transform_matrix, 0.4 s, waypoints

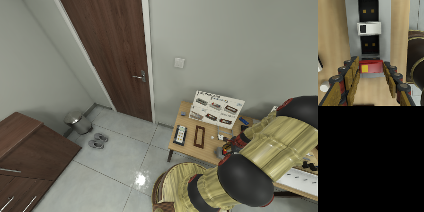R 246 -378 866, 0 0 -100, -90 43 0, 44. Base. Camera 50 178 1742, 63 -7 -77, -12 -99 0
matrix: -0.435 -0.901 -0.004 0.246 -0.901 0.435 0.000 -0.378 0.002 0.004 -1.000 0.866; gripper: 0.044
base: 0.000 0.000 0.000

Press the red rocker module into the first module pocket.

matrix: -0.434 -0.901 -0.004 0.247 -0.901 0.434 -0.001 -0.379 0.002 0.003 -1.000 0.858; gripper: 0.033
